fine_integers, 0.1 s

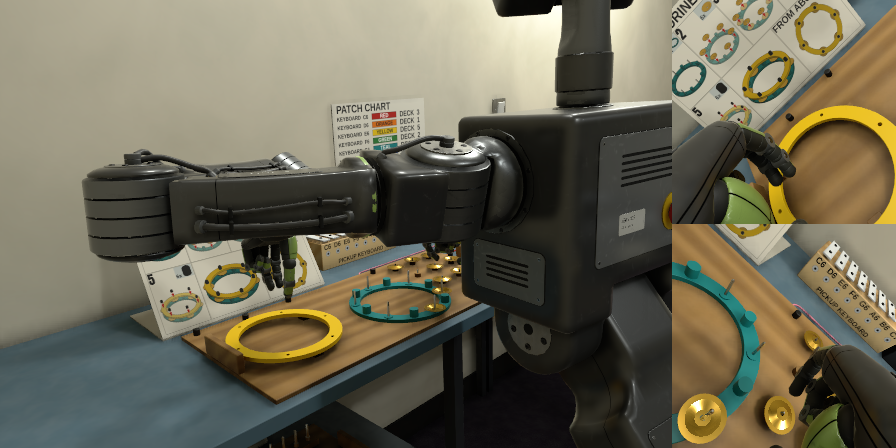R 467 -177 67, 0 0 -100, 96 27 0, 30, tips 16 16 107, 16 78 108, 6 44 73, -10 42 62, -21 39 57. L 402 267 141, 0 0 -100, -100 0 0, 37, tips 15 -21 124, 24 -73 125, 7 -73 125, -10 -40 66, -21 -39 60. Base. Camera -398 610 439, 84 -49 -22, -51 -86 -7
46740,-17710,6704,18910,25013,-26,2959,1613,1619,10680,1579,7797,10818,644,4359,7284,-979,4152,6189,-2108,3885,5703,40156,26743,14078,22205,-22203,-14,3745,1505,-2052,12396,2352,-7303,12518,675,-7290,12482,-986,-4024,6626,-2134,-3881,6011,0,0,0

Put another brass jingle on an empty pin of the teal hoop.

49312,-21855,6460,19370,24662,-55,2928,1537,1617,10693,1625,7816,10809,645,4361,7367,-979,4154,6384,-2124,3902,5869,40180,26692,14093,22207,-22200,-17,3758,1518,-2019,12401,2325,-7306,12487,679,-7303,12483,-989,-4024,6632,-2107,-3884,6021,-20,-1,0
